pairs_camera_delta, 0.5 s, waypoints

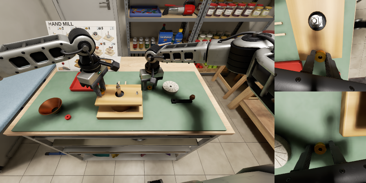R 70 -22 612, 0 65 76, -98 14 -12, 44. L -157 -3 463, 0 65 76, -31 72 -62, 25. Base. Head -8 49. Camera 474, 0 -65 -76

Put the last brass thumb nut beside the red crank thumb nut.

R: rotation rx=+0.0 ry=-0.1 rz=+0.0 | L: position x=+0 y=+0 z=+0 rotation rx=+0.0 ry=-43.3 rz=-50.1 grip=-9 | head pan=+0.1 tilt=+0.0
